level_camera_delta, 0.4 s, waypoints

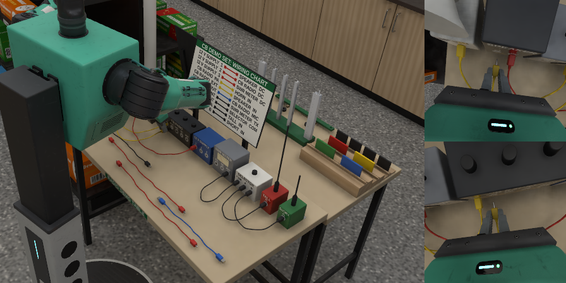R -127 1283 1763, 26 94 22, 64 0 -77, 14. L -269 1282 1926, 26 94 22, 65 0 -76, 14. Base. Camera 1335, 4 60 80, 100 -7 0

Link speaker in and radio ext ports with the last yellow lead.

R510499506500500500486 L508500513501501500486 B500500500
